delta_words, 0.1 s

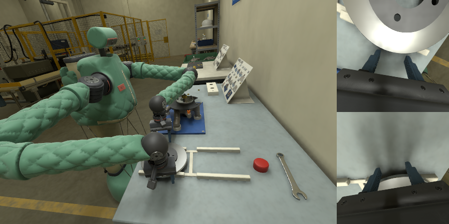R -81 512 410, 0 99 16, -100 0 -3, 60. L -89 508 657, 0 99 -15, -100 0 -2, 60. Base. Camera 535, -6 45 89, 99 12 0

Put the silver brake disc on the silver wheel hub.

R right 1 up 3 away 2 tipaway 0 L right 2 down 2 near 2 B500500500
